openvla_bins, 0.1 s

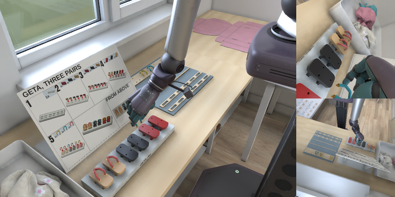R -36 77 871, -27 62 74, -61 48 -63, 18, tips 15 23 125, 15 68 126, 7 44 68, -10 41 61, -21 40 55. Base. Camera 703, 0 -79 -61

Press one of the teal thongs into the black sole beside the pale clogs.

123 138 117 128 128 128 10 128 128 128 128 128 128 128 128 128 128 128 128 128 128 128 128 128 128
